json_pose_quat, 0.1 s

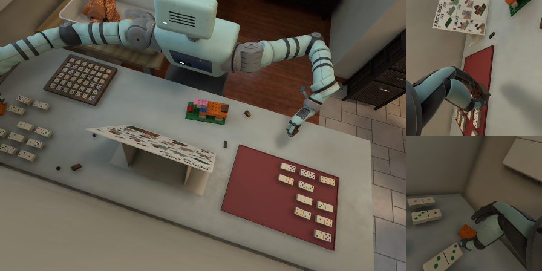R 591 -748 807, 37 10 -92, 48 -87 10, 48, tips 13 9 104, 18 69 105, 3 70 105. L 324 502 862, 20 27 -94, -82 58 0, 27, tips 13 -19 104, 17 -58 105, 5 -58 105. Base. Camera 777 199 1597, -39 -6 -92, -30 95 6
{"right": {"position": [0.591, -0.748, 0.807], "rotation": [0.000, -0.948, -0.253, -0.194], "gripper": 0.048, "thumb": [0.013, 0.009, 0.104], "index": [0.018, 0.069, 0.105], "middle": [0.003, 0.070, 0.105]}, "left": {"position": [0.324, 0.502, 0.862], "rotation": [0.153, -0.452, 0.875, 0.078], "gripper": 0.027, "thumb": [0.013, -0.019, 0.104], "index": [0.017, -0.058, 0.105], "middle": [0.005, -0.058, 0.105]}, "base": [0.000, 0.000, 0.000]}

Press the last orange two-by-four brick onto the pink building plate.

{"right": {"position": [0.597, -0.774, 0.800], "rotation": [-0.013, -0.954, -0.226, -0.198], "index": [0.018, 0.069, 0.106], "middle": [0.003, 0.069, 0.105]}, "left": {"gripper": 0.012, "thumb": [0.014, -0.035, 0.100], "index": [0.017, -0.046, 0.102], "middle": [0.005, -0.053, 0.103]}}
